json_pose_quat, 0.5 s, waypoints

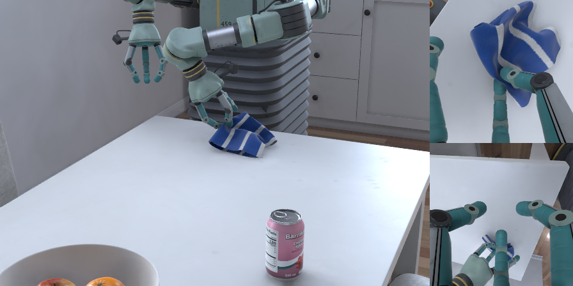R 447 -139 143, 25 16 -95, -85 51 -14, 45, tips 0 -31 147, 26 15 146, -26 15 147. L 495 123 60, -24 43 -87, 43 85 30, 52, tips 0 7 146, 73 -42 146, -8 -7 146. Camera 2134 827 657, -86 -39 -34, -41 91 -1
{"right": {"position": [0.447, -0.139, 0.143], "rotation": [0.151, -0.496, 0.855, 0.008], "gripper": 0.045, "thumb": [0.000, -0.031, 0.147], "index": [0.026, 0.015, 0.146], "middle": [-0.026, 0.015, 0.147]}, "left": {"position": [0.495, 0.123, 0.060], "rotation": [0.164, -0.192, -0.948, -0.191], "gripper": 0.052, "thumb": [0.000, 0.007, 0.146], "index": [0.073, -0.042, 0.146], "middle": [-0.008, -0.007, 0.146]}}

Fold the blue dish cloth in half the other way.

{"right": {"position": [0.446, -0.139, 0.144], "index": [0.027, 0.015, 0.147], "middle": [-0.026, 0.015, 0.146]}, "left": {"position": [0.491, 0.075, 0.022], "rotation": [0.150, -0.263, -0.927, -0.220], "gripper": 0.037, "thumb": [0.000, 0.003, 0.144], "middle": [-0.002, -0.001, 0.143]}}
